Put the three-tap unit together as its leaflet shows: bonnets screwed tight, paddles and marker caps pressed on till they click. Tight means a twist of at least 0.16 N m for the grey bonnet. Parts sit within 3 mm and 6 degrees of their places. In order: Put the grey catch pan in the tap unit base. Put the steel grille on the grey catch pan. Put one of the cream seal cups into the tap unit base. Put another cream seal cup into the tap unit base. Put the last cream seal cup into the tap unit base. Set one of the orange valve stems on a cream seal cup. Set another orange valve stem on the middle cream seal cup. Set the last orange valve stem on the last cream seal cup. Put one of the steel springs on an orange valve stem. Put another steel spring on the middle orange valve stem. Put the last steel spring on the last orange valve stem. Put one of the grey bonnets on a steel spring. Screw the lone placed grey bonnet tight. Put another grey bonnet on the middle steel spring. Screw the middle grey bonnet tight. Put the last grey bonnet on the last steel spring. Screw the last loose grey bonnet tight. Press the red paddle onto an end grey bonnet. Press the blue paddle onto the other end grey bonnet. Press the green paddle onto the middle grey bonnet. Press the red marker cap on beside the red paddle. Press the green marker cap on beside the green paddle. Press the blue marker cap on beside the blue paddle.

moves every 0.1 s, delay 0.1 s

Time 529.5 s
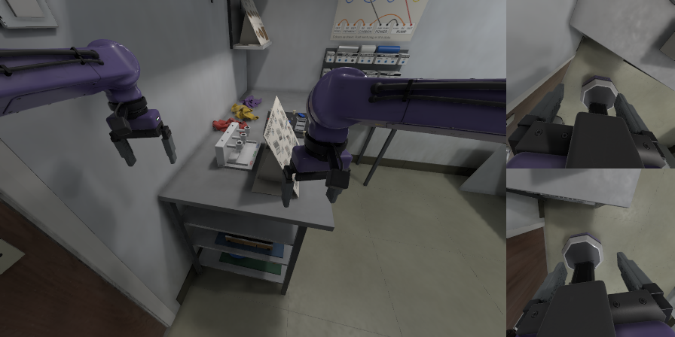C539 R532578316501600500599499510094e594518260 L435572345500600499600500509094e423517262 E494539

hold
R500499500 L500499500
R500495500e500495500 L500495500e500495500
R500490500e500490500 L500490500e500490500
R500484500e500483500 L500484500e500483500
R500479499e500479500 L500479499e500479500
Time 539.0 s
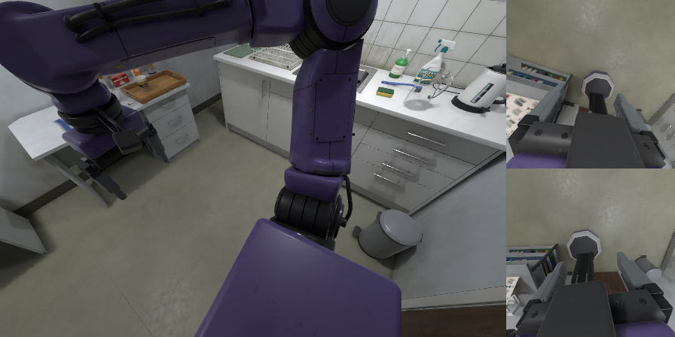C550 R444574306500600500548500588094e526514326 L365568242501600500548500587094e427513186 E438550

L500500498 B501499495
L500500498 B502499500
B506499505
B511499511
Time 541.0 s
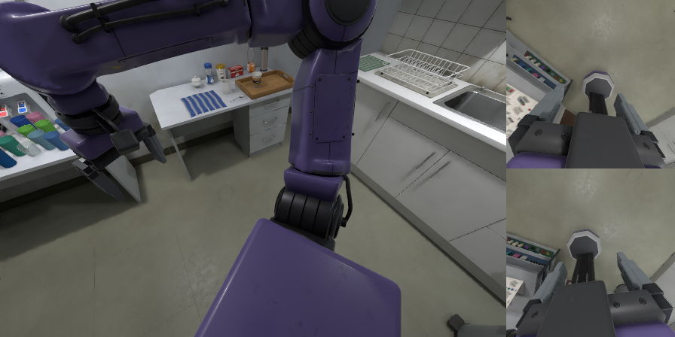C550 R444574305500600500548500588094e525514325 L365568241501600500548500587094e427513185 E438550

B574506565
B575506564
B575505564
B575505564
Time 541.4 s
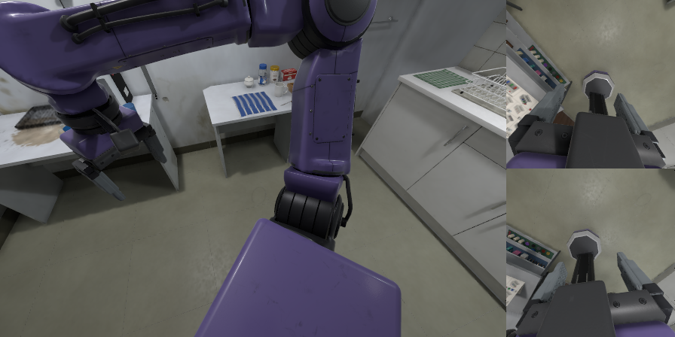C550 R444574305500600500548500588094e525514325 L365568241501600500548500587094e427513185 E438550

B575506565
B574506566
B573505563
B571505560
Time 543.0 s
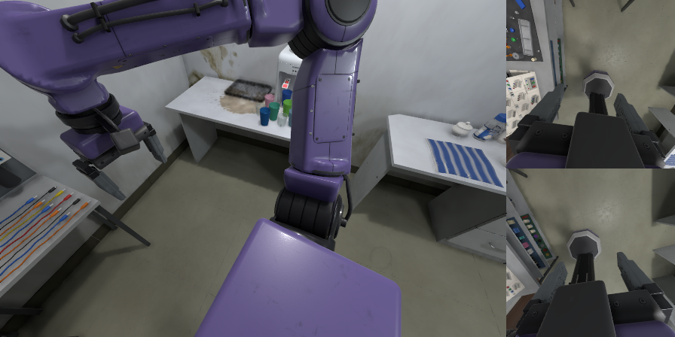C550 R444574305501600500548499588094e526514325 L365568241501600500548500587094e428513185 E438550

B522501516
R503499500 L502499500 B517500511
B512500506
B506500504
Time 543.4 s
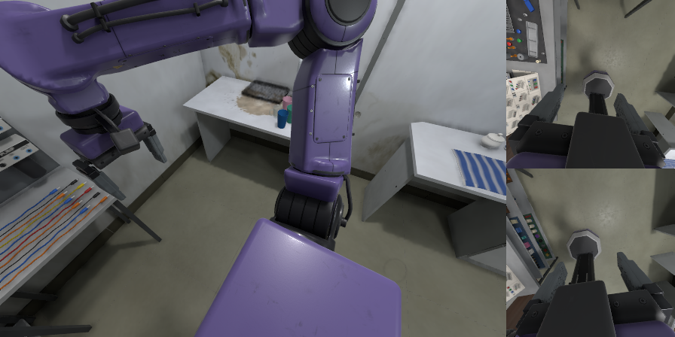C550 R444574305501600500548499588094e526514325 L365568242501600500548500587094e428513186 E438550

B503500504
B507500508
B515500515
B524501519
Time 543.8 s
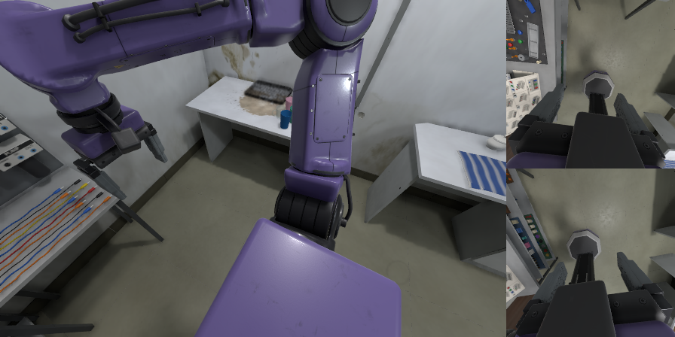C550 R444574306500600501548500588094e522514327 L365567242500600500548500587094e425513186 E438550

B532501523
R494502501 L494503501 B539501527
B546501533
B553501539
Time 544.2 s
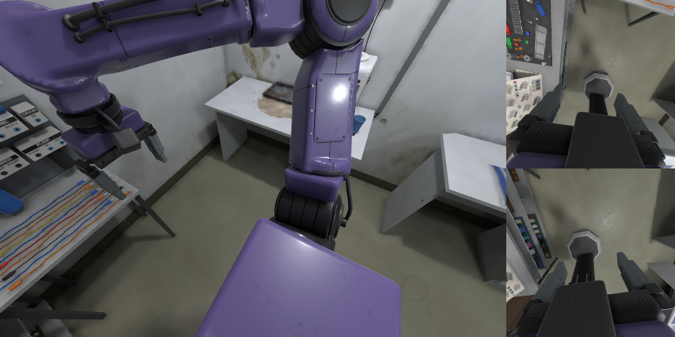C550 R444574306500600501548499588094e525514326 L365568242501600500548500587094e427513186 E438550

R499500499 B558502544
L498501499 B562502550
B566503553
B569503555
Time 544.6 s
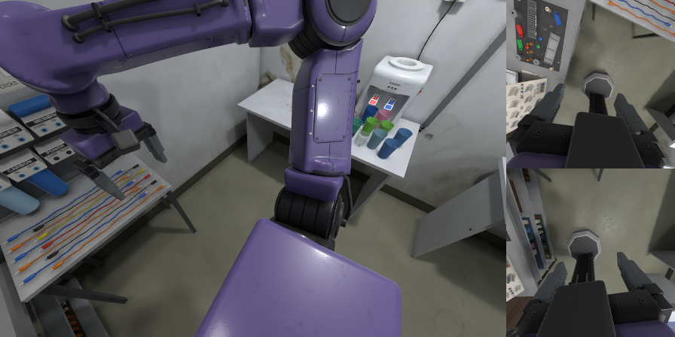C550 R444574305500600500548500588094e524514325 L365568241500600500548500587094e427513185 E438550

B570503557
B571503557
L500500498 B570504558
B569504557
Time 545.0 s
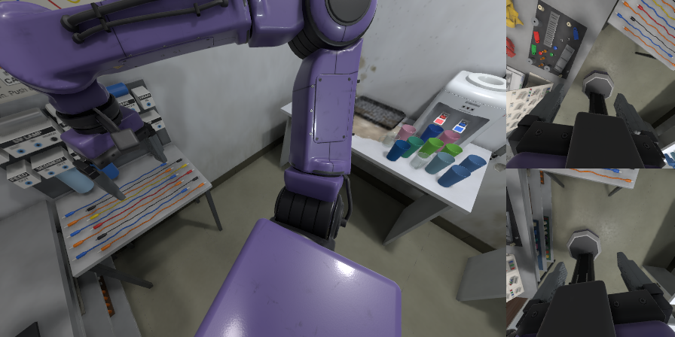C550 R444574305500600500548500588094e525514325 L365568241501600500548500587094e427513185 E438550

B566503553
B562503549
B557503547
B552502542
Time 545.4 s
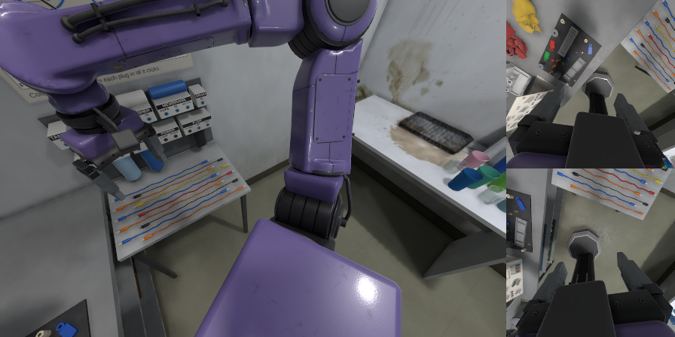C550 R444574305501600500548499588094e526514325 L365568241501600500548500587094e428513185 E438550

L502498499 B546502536
B539501532
B531501525
B523501518
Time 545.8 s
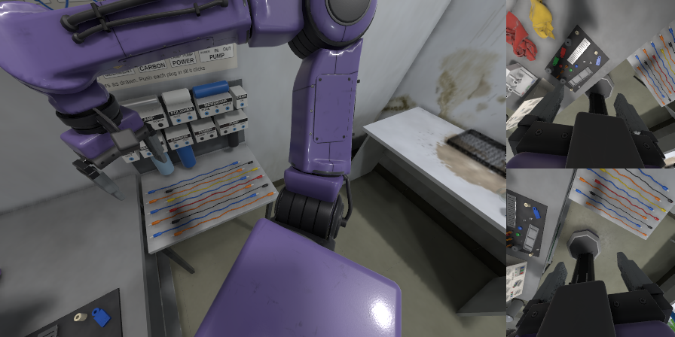C550 R444574305501600500548499588094e526514325 L365568241501600500548500587094e428513185 E438550

R504499499 L504498500 B515501511
B506500504
hold
hold
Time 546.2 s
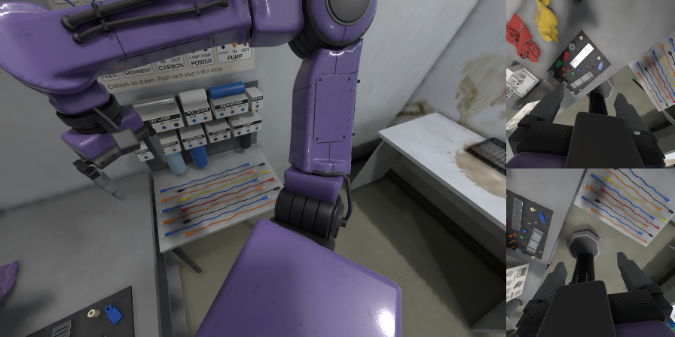C550 R444574305501600500548499588094e526514325 L366568242501600500548500587094e428513186 E438550

hold
R499500500
hold
hold
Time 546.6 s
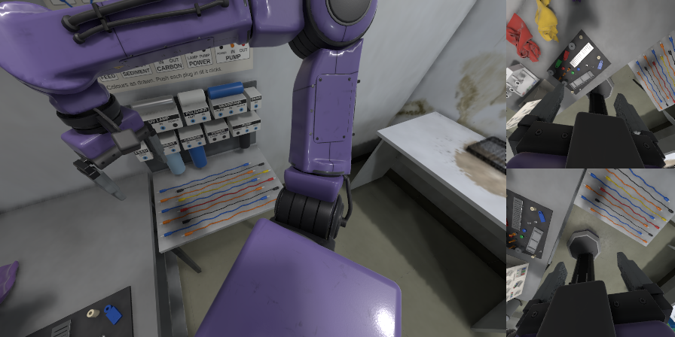C550 R444574305500600501548499588094e525514326 L365568242501600500548500587094e427513186 E438550

hold
hold
E504500
E519499
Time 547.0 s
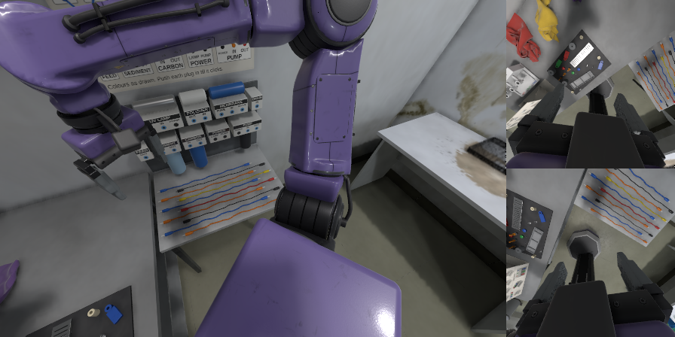C550 R444574306500600500548499588094e525514326 L365568242501600500548500587094e427513186 E438550

E543498
E571497
E598496
E623495
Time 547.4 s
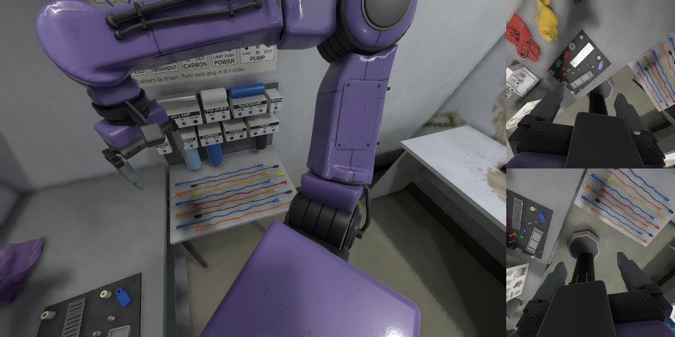C550 R456574313500600500560499580094e540514321 L369568261501600500561500579094e422513197 E446550

E644494
E660494
E669493
E672493
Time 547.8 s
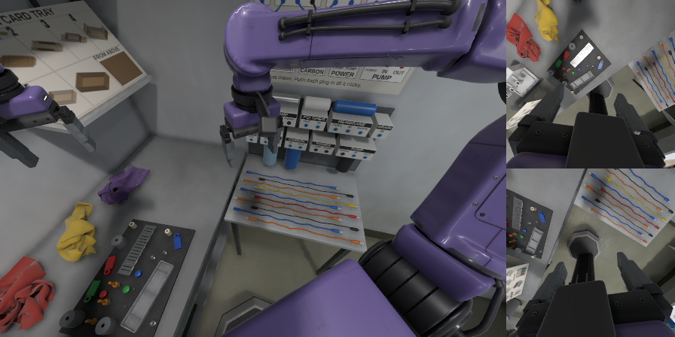C549 R509575323501600500594499534094e583514284 L408568327500600500594500533094e417514244 E480548

E669493
E661494
E646494
E625495
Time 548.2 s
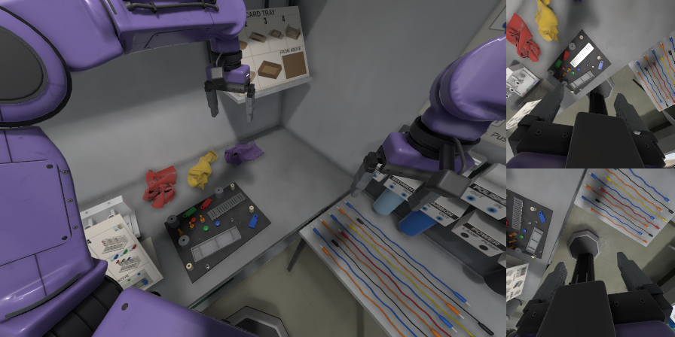C547 R570575292501600500593499462094e599515213 L498569363500600499592500462094e449514295 E522547

E600496
E572497
E542498
hold
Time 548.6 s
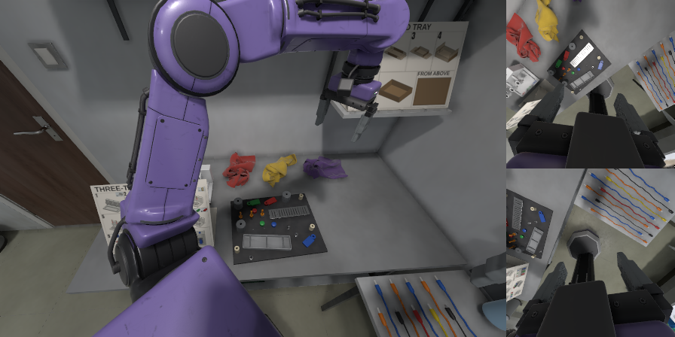C546 R591576252500600499565499424094e581515169 L560569349500600499564500423094e486515311 E549546

hold
hold
hold
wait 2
L495507494497505504500
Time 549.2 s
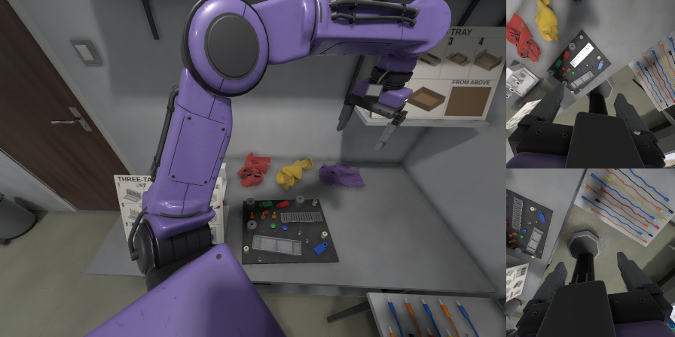C546 R593576246500600499559499419094e576516163 L569570344500600499559500419094e491515312 E553545

L490517488494510509500
L484535481492516514500
L481550478491519517482
L479560477491520518500
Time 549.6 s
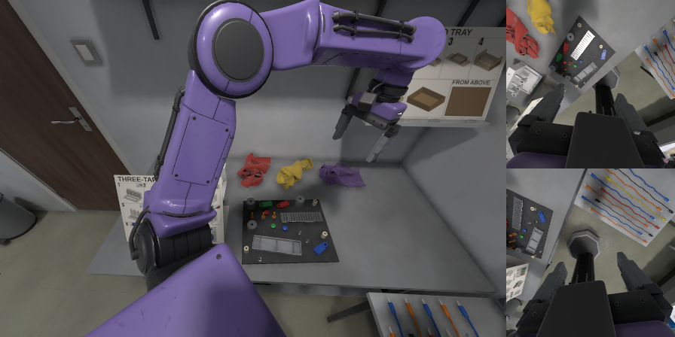C546 R593576246500600500559499419094e577516163 L565578340487599494547500412094e493516313 E553545

L479563478492519519500
L480564480494518518500e523519509
L481565481495518517500
L482565483496517516500
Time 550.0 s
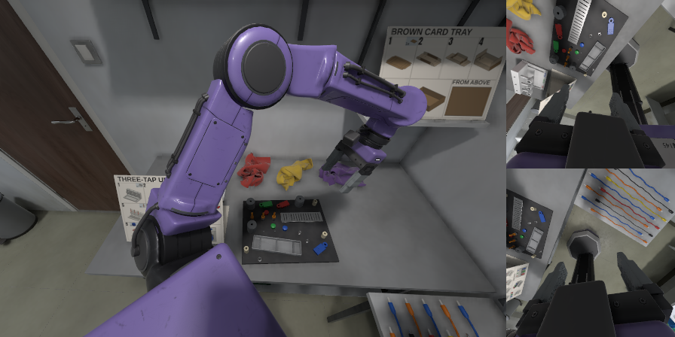C546 R593576246500600499559499419094e576515163 L557601332463592491524500403076e500521316 E553545

L484566485497516515500
L485566486498514514500
L486567487499513513500e534536502
L486568488500512512500e533540501
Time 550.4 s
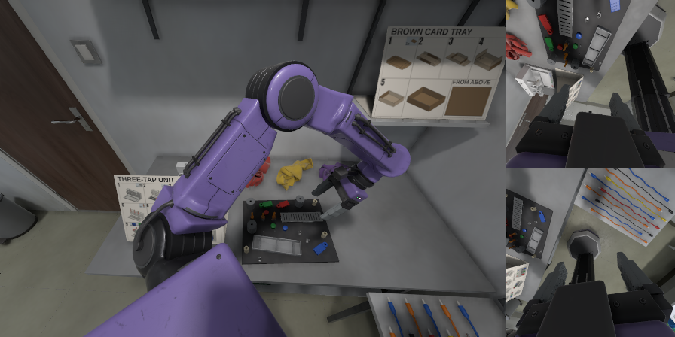C546 R593576246500600499559499419094e576516163 L552625327444583497505499400076e511531317 E553545

L487569489500511511500e532544499
L490568490500510509500e531547496
L493568491501508508500e528552495
L495569492501507506500
